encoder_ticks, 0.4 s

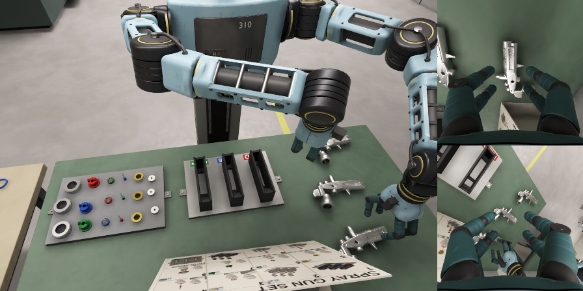R joints 102 -4 -94 58 -50 84 108, 432 146 274, -34 34 -88, -59 64 48, 46, tips 19 -31 131, 19 30 131, -19 31 131, -19 -30 131. L joints 99 43 -123 68 -74 64 27, 584 332 84, 7 0 -100, 99 9 7, 49, tips 19 33 131, 19 -32 131, -19 -32 131, -19 33 131. Torso joints 769. Base. Camera 783 -140 715, -63 11 -77, 16 99 1
3210,1998,984,2704,1480,3005,3279,46,19,-31,131,19,30,131,-19,31,131,-19,-30,131,3177,2532,646,2827,1200,2775,2351,49,19,33,131,19,-32,131,-19,-32,131,-19,33,131,769,0,0,2048

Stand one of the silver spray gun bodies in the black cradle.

3199,1981,988,2691,1482,2999,3262,46,19,-31,131,19,31,132,-19,31,132,-19,-31,132,3156,2523,646,2812,1195,2753,2361,50,19,32,131,19,-33,131,-19,-33,131,-19,33,131,769,0,0,2048
